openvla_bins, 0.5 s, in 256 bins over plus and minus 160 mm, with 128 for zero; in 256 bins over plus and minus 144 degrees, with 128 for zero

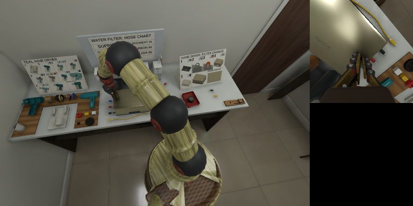R -302 -38 1029, -1 51 86, -57 70 -42, 4. Head -32 59. Camera 993, 1 -51 -86

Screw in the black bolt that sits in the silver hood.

128 128 128 128 128 128 40 128 128
